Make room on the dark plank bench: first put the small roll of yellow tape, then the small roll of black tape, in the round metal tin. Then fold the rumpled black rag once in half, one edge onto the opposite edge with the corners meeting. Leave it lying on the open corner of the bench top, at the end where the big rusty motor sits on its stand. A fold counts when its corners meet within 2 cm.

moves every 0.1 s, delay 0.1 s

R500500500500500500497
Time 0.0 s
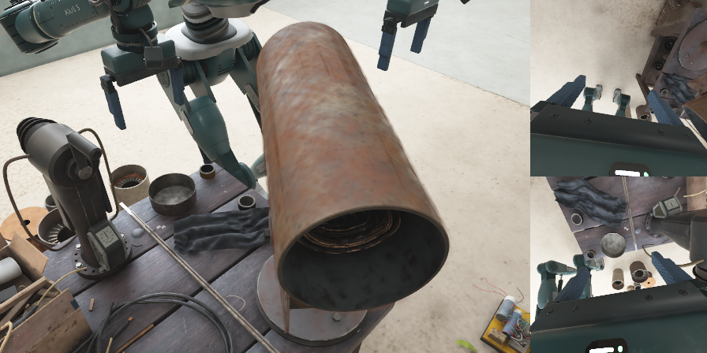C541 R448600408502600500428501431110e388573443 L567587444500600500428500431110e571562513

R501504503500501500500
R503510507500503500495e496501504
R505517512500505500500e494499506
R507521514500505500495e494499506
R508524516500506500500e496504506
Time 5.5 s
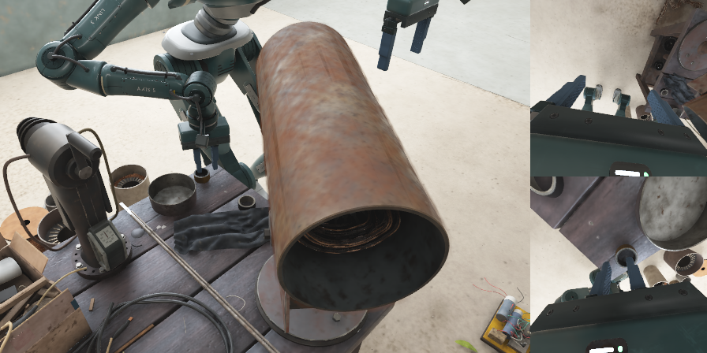C541 R464660442500600499405500468028e391598454 L567587444500600500428500431110e571562513

R493492493500500499536
R491496491
R492499492
R495501495
R498501498
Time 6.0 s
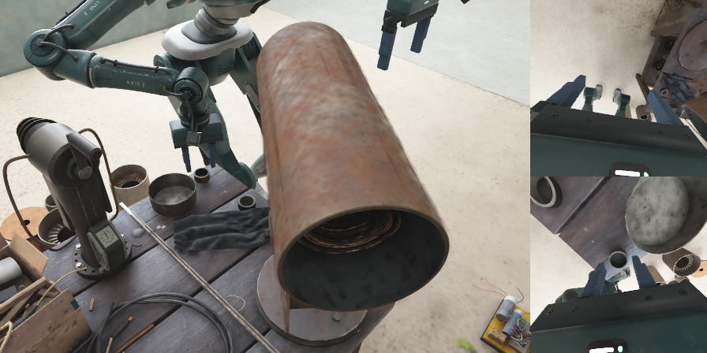C541 R461657439502600499405501468056e388591452 L567587444500600500428500431110e571562513

hold
hold
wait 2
R502503501500500500495
R503507502
R502510502500500500494
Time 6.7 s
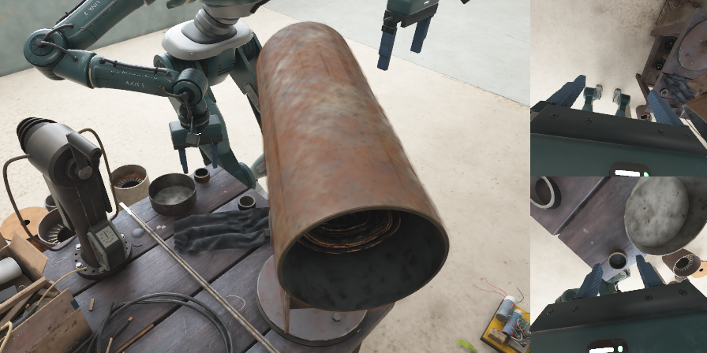C541 R461658439502600499405501468059e388592452 L567587444500600500428500431110e571562513

R501511501
R501511500
R501512500
R500510500
R499507500
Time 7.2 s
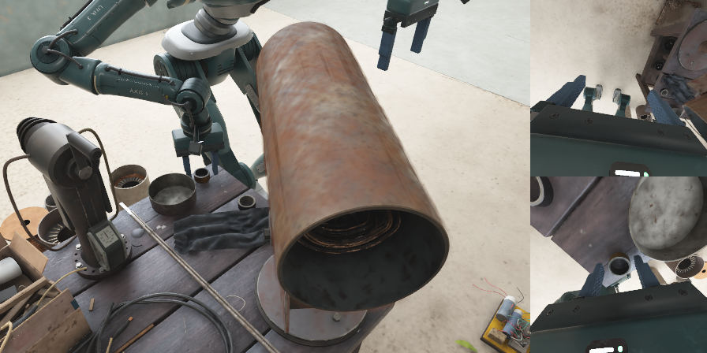C541 R462664439501600499405501468054e389596454 L567587444500600500428500431110e571562513

hold
hold
hold
R500500500500500500495
hold
R500500500500500500495
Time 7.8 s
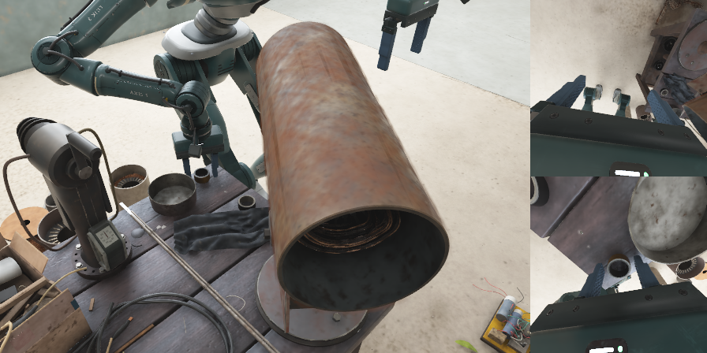C541 R461665439502600499405501468049e389596454 L567587444500600500428500431110e571562513

hold
R500500500500500500495
hold
R500501500500500500495
hold
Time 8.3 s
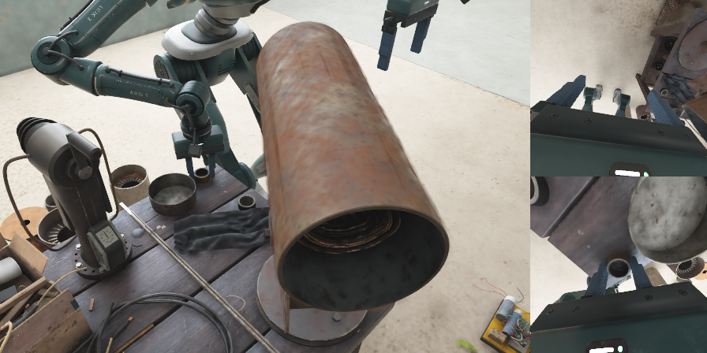C541 R461665439502600499405501468039e389596454 L567587444500600500428500431110e571562513

R500501500500500500495
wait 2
R500492500
R500484500
R499478500
R498477499
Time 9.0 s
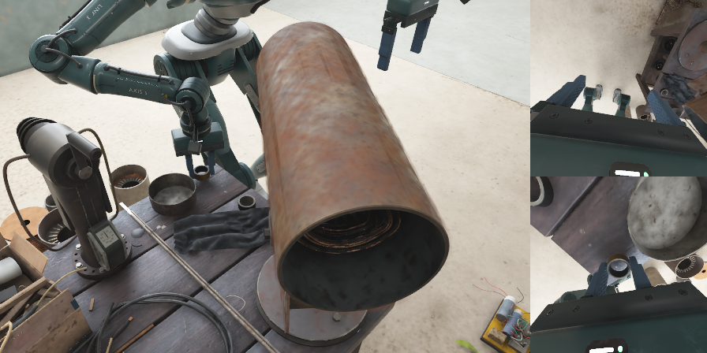C541 R461661439502600498405501468038e388593453 L567587444500600500428500431110e571562513

R495478496
R491481492
R485484485
R480487480
R478492476
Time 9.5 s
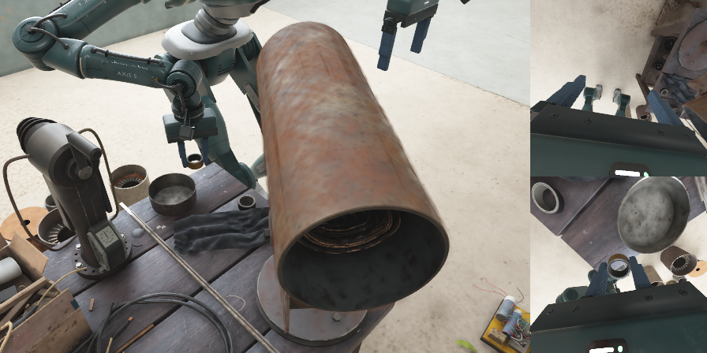C541 R458651436502600499405501468038e385583450 L567587444500600500428500431110e571562513

R478498477
R480503479
R484506484500500501500
R491510490
R496513495
